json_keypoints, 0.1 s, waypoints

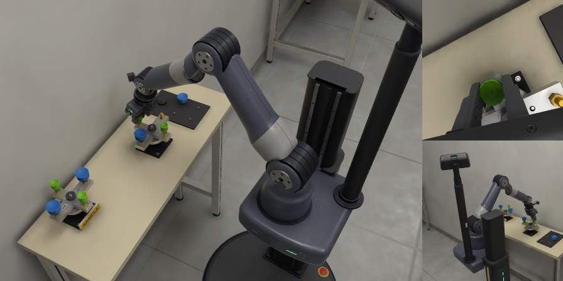R 25 -589 970, -4 -35 -93, -100 7 1, 26. Base. Camera 801 223 2062, -56 -37 -74, -55 84 0
{"arm": {"points": [29.7, -546.1, 1082.2, 48.1, -590.1, 969.7, 2.1, -586.9, 970.4]}, "base": [0.0, 0.0, 0.000]}

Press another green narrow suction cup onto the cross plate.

{"arm": {"points": [29.8, -546.2, 1085.3, 43.8, -590.0, 972.9, 6.3, -587.4, 973.5]}, "base": [0.4, 0.1, 0.000]}
